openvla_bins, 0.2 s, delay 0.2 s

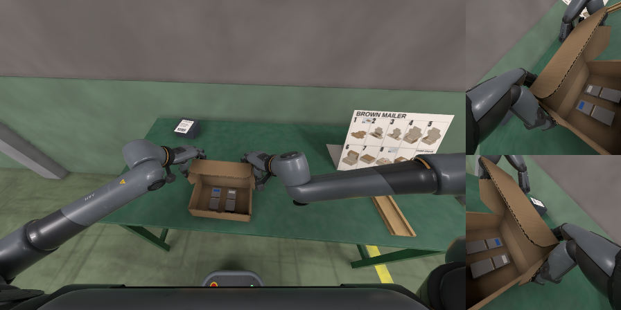R 70 66 597, -9 56 82, -47 -75 46, 64, tips 17 7 124, 27 87 124, 6 87 124, -13 40 66. L -144 48 601, 10 57 81, -60 69 -41, 63, tips 17 -7 123, 27 -86 125, 6 -87 124, -16 -87 121. Base. Head 0 49. Camera 664, 0 -66 -75

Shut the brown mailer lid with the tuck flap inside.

124 128 126 129 127 128 168 128 128 128 128 128 128 128 128 128 128 128 128 132 129 128 129 129 127 169 128 128 128 128 128 128 128 128 128 128 128 128 128 128 128 128 128
